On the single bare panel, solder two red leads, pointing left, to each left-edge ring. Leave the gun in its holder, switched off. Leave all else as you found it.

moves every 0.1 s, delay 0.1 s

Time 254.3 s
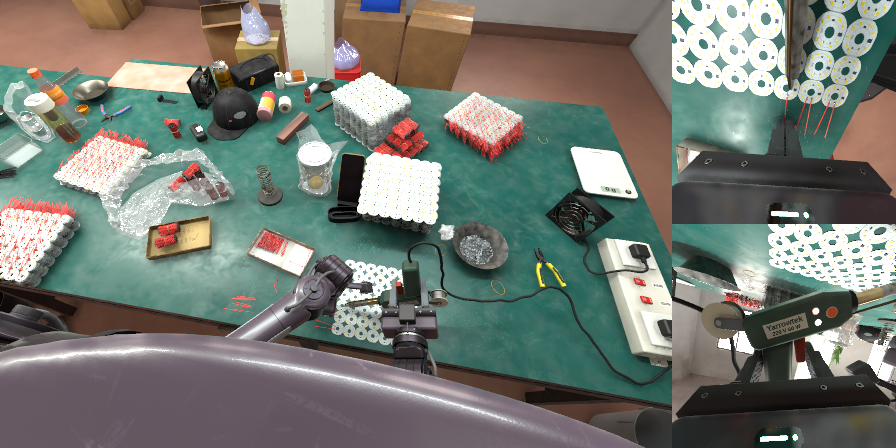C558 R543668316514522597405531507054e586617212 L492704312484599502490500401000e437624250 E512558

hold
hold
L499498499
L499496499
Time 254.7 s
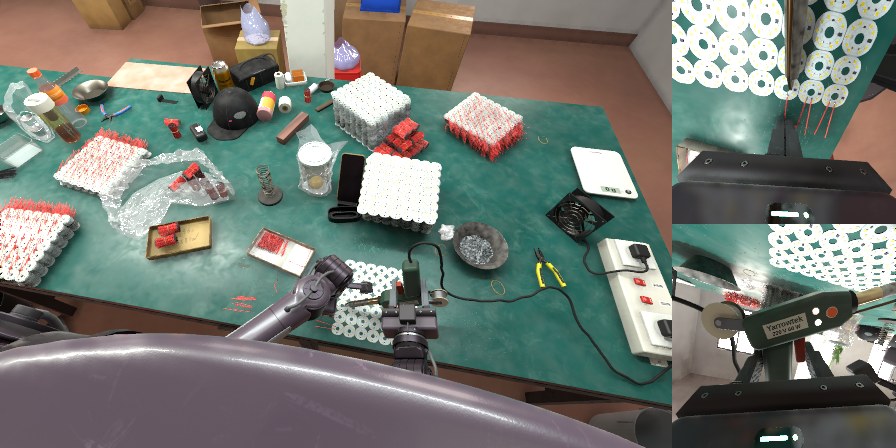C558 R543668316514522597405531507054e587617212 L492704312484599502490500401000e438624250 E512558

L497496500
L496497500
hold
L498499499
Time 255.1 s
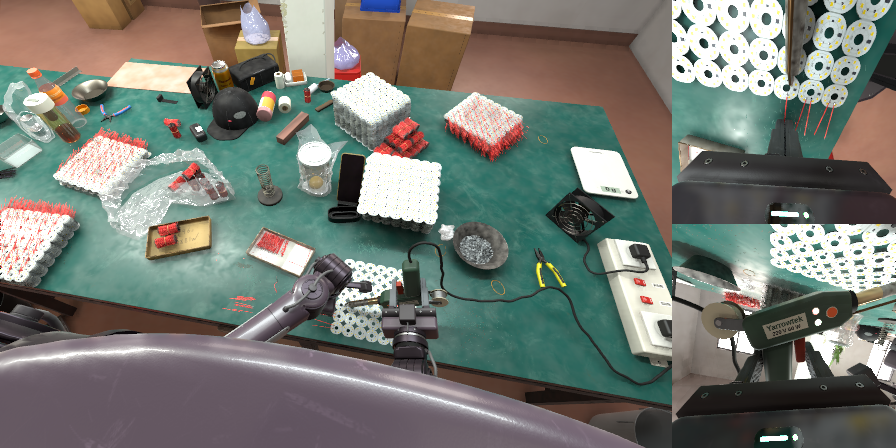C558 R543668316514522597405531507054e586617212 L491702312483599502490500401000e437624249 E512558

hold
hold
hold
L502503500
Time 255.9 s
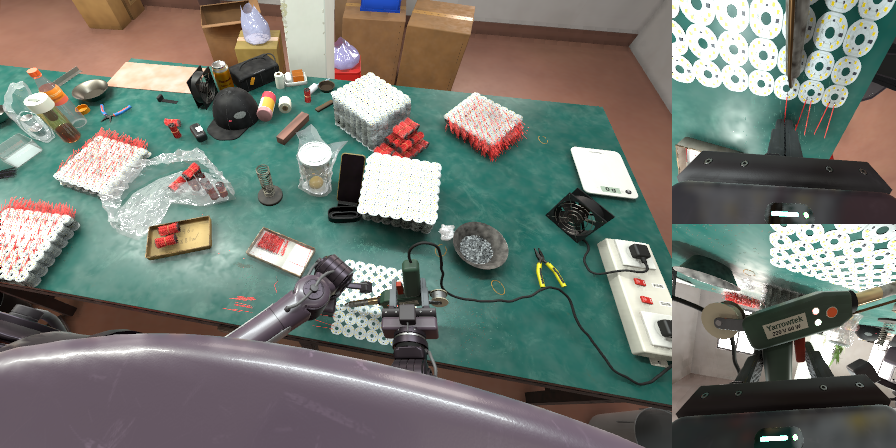C558 R543668316514522597405531507054e587617212 L492704312483599502490500401005e438624250 E512558

hold
hold
hold
hold
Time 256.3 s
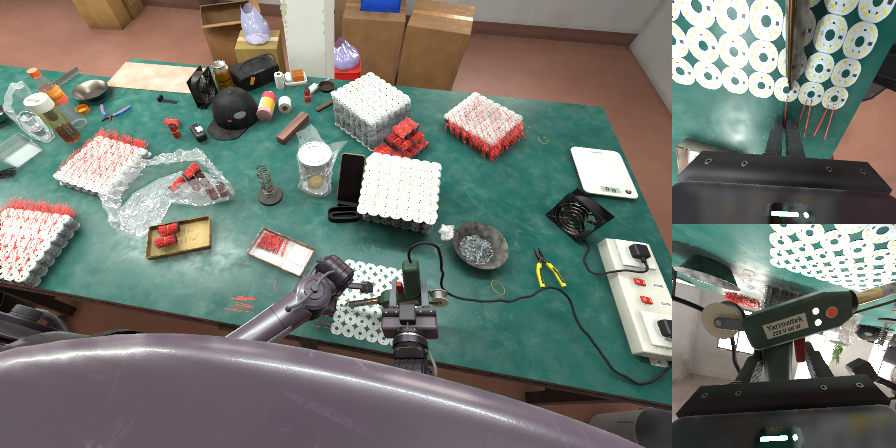C558 R543668316514522597405531507054e586617212 L492704312483599502490500401005e438624250 E512558

hold
R499500501 L499495499
R499501502 L496490498
R499500503 L482489497
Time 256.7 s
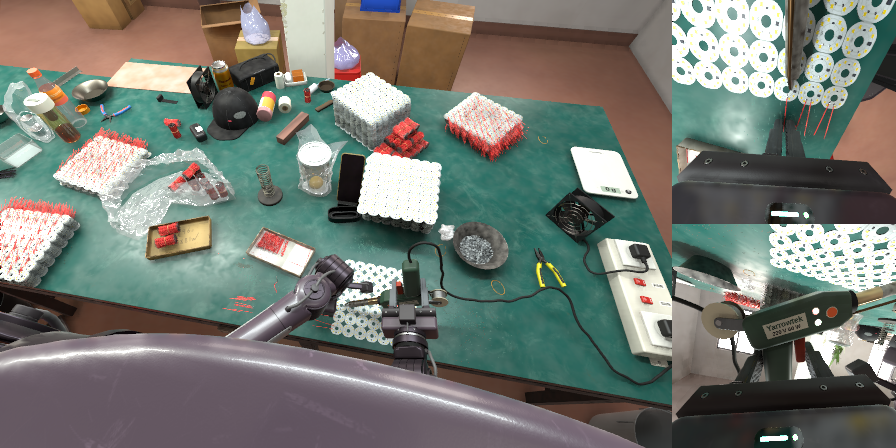C558 R543668316514522597405531507054e586617212 L492703312483599502490500401005e437624250 E512558

R498500503 L466492497
R497500502 L458496497500501498500
R498500501 L456499498500501497500
R499500500 L456500498499501497500
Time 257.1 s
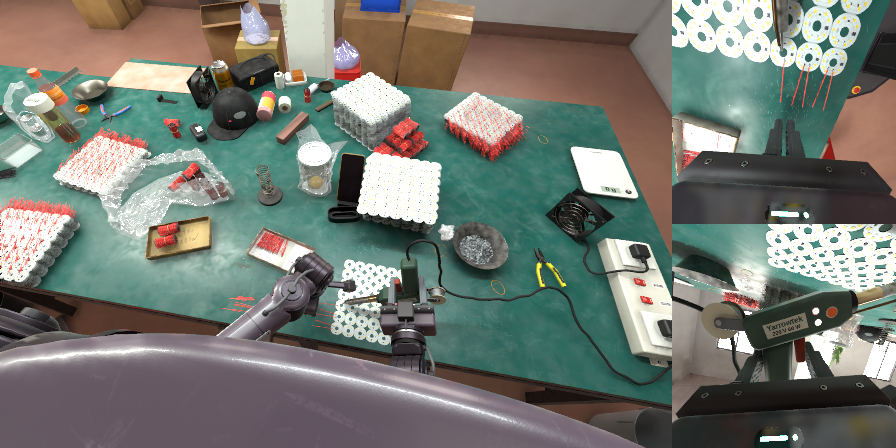C558 R543669317514522597405531507054e585618213 L479700311485599502489500401005e431623242 E512558

L456501498499502497500
L456501498500502497500
L455501499500501497500
L454501500500501497500e513498485
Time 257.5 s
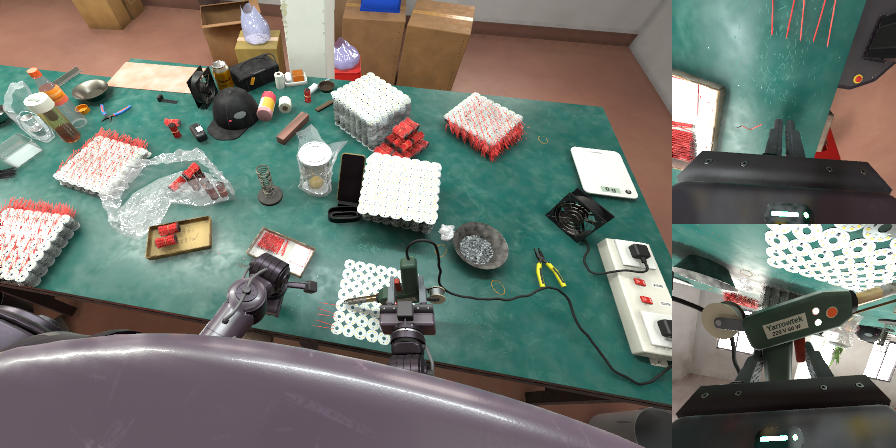C558 R543669318514522597405531507054e585618213 L457700310490600501487500401005e433620226 E512558

L455499500500502497500
L455499499499502497500
L455499498499501497500
L455500498500501498500
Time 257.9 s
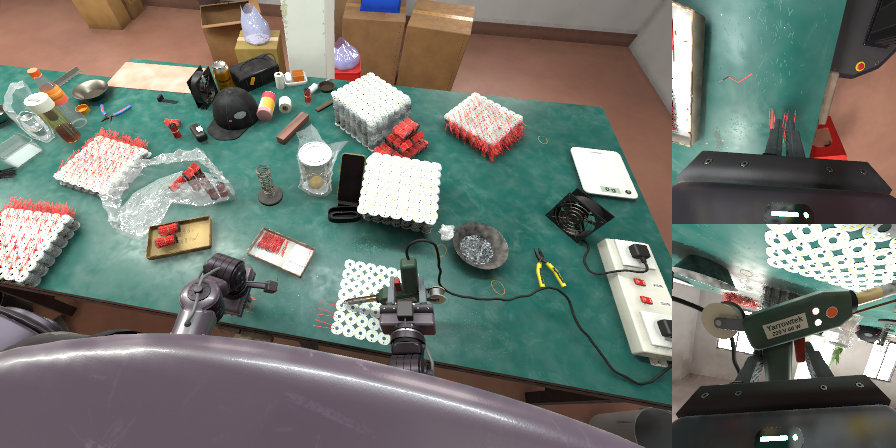C558 R543669318514522597405531507054e585618213 L439700311495600501484500401005e440620224 E512558

L458502498500501498500
L469504498500501498500
L483505498
L492504499
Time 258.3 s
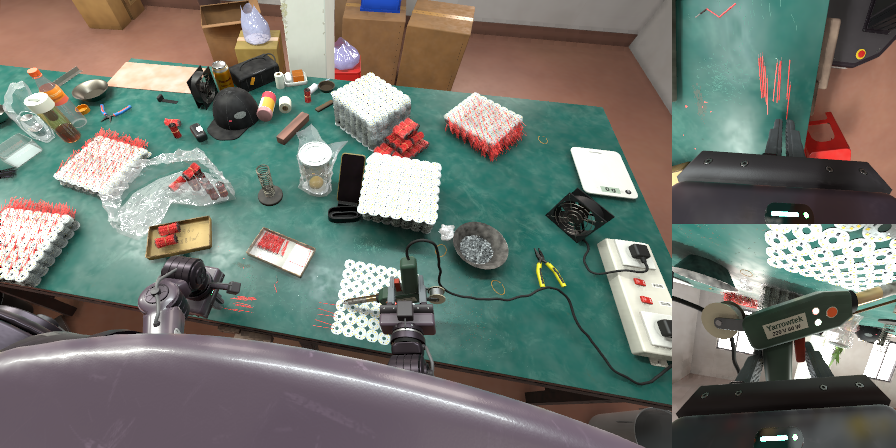C558 R543669318514522597405531507054e585618213 L422701310499600500482500402005e446622228 E512558

L497504499
L499503499
L500502499
hold
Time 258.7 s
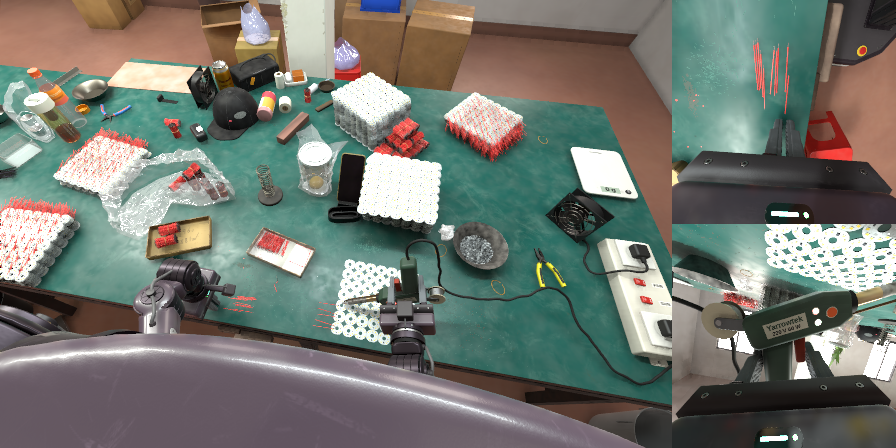C558 R543669318514522597405531507054e585618213 L420703310499600500482500402005e445622228 E512558

hold
hold
L501501498
L502502498
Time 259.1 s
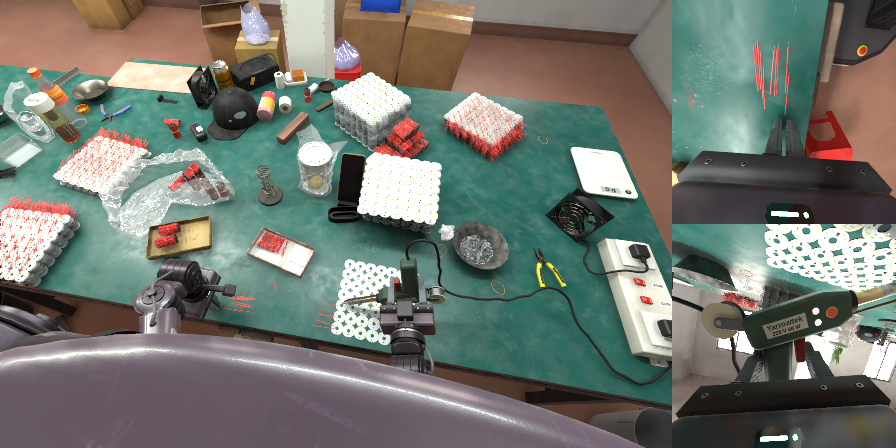C558 R543669318514522597405531507054e585618213 L420704310499600500482500402005e445622228 E512558

L502502499
L502501499
L504501499
L506501498
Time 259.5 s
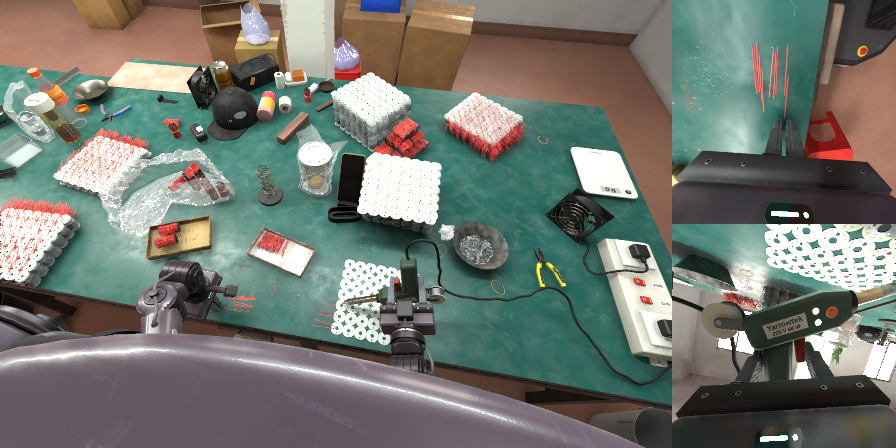C558 R543669318514522597405531507054e585618213 L421704309499600500483500402005e444622228 E512558

L509501497
L511501496
L511502496
L510502497
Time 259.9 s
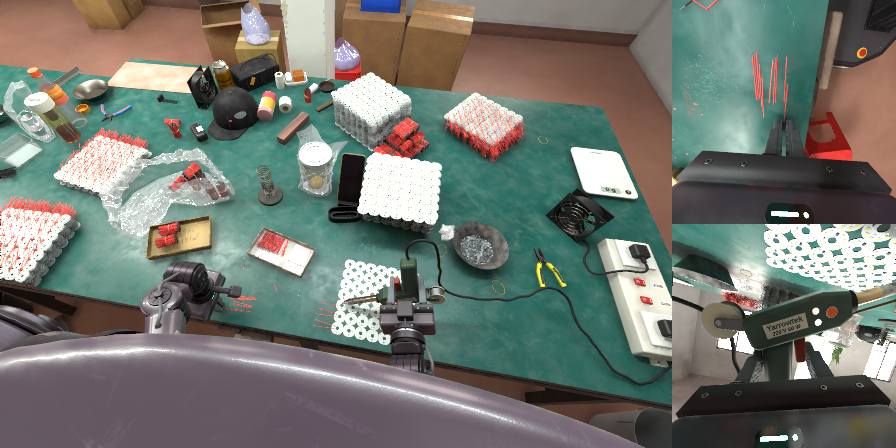C558 R543670318514522597405531507054e585618214 L423704309499600500482500402005e444622227 E512558

L508502498
L505503498
hold
hold
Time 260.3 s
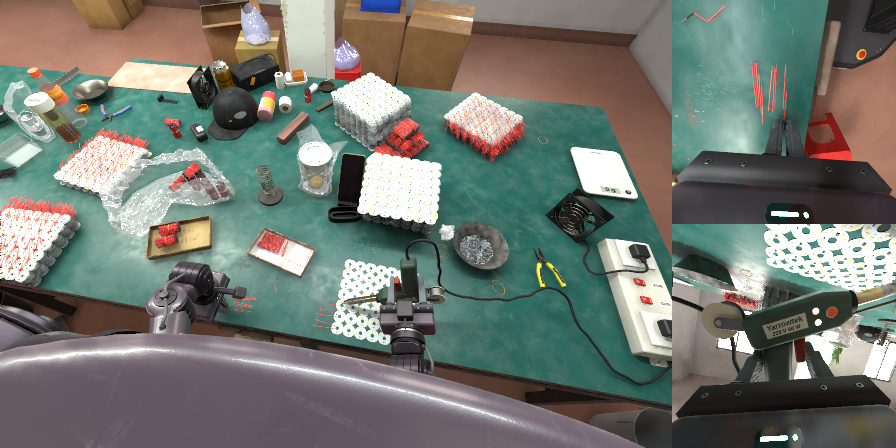C558 R543669318514522597405531507054e585618214 L425704309498600500482500402005e444621226 E512558

L501503499
L500503499500500499495
hold
L500503499500500500500
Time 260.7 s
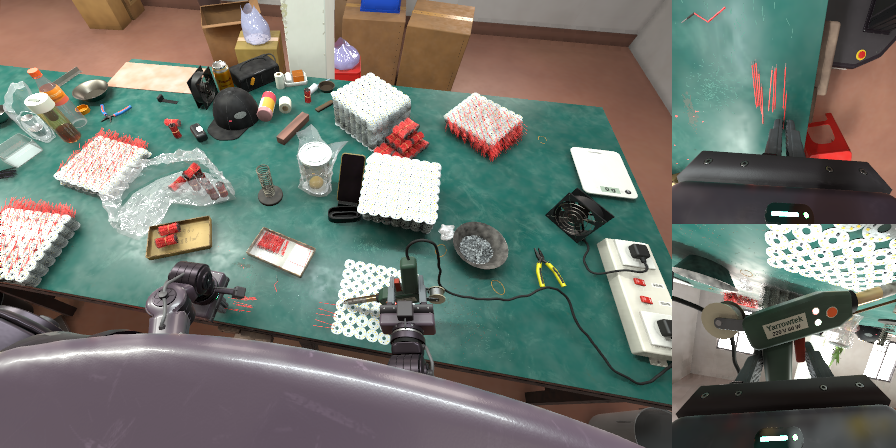C558 R543670318514522597405531507054e585618214 L425704309499600500482500402005e444621226 E512558

hold
L500502500
L500498500
L503493500
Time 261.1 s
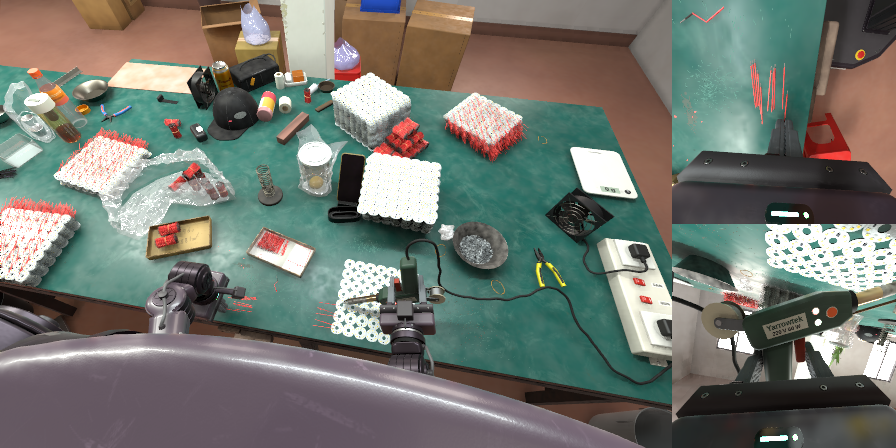C558 R543670318514522597405531507054e585618214 L425704309499600500482500402001e444621226 E512558

L516488501
L531487503
L540491505500501502500e485498496
R500499499 L544496506501502504500
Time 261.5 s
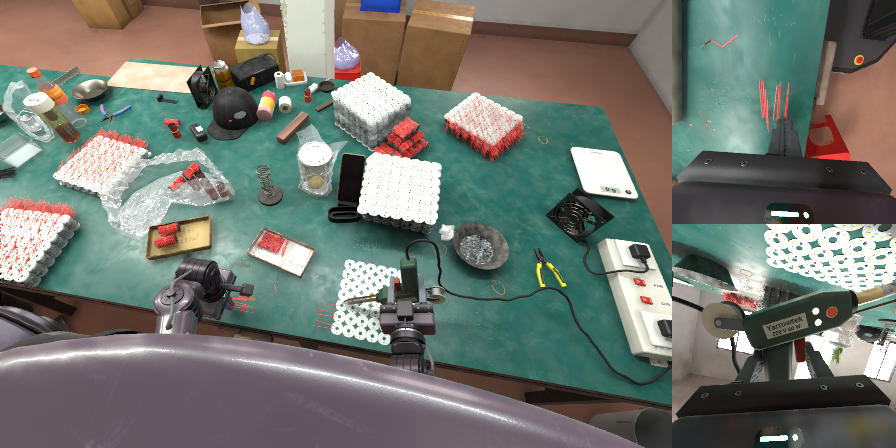C558 R543669318514522597405531507054e585618213 L433700309499600500482500402000e446621224 E512558

L545498507501502504500
L547498509501502503500
L549498509501503503500
L550497508501503503500
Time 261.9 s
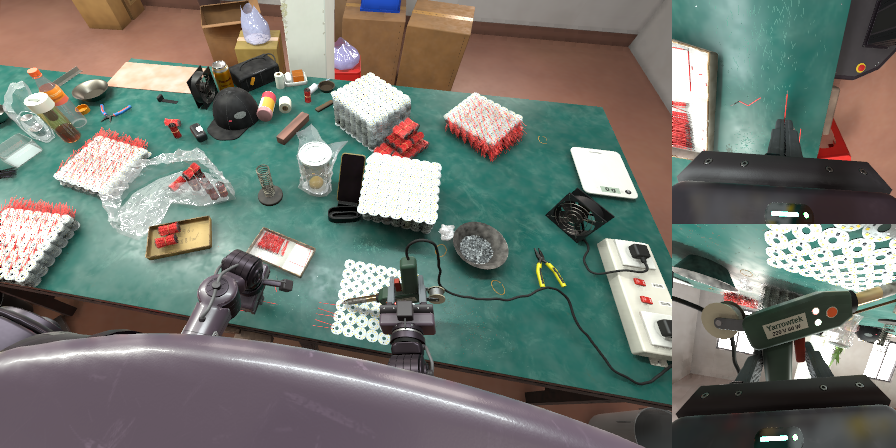C558 R543669318514522597405531507054e585618214 L453699313493600501479500402000e435621228 E512558

L551497508501503504500
L551497509501503504500
L549497508501502503500
L545498506501502503500
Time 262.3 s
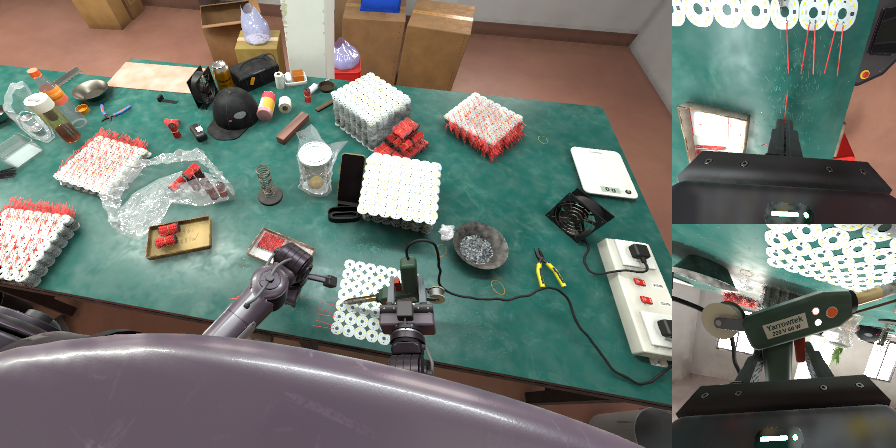C558 R542669318514522597405531507054e585618213 L475698317486599503475500403000e432623242 E512558

L534501501
L522504496
L510506493
L502506493
